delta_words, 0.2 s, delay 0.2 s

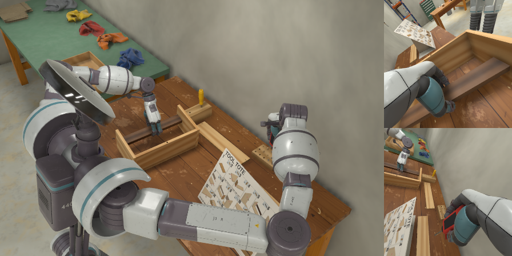R 312 1066 1137, 0 100 0, 0 0 100, 33, tips 4 30 150, 31 79 153, 7 89 155. L -239 1387 1580, -10 99 13, -53 -16 83, 43, tips 22 -28 153, 30 -91 155, 6 -92 154. Base. Camera 1500, -1 66 75, 100 1 0

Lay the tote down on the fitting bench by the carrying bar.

R up 1 near 1 tipaway 0 close 15t515546483i498476490m499480492 L left 6 down 16 away 9 tipnear 5 tipright 3 close 15t505452482i499533489m500519494 B500500500
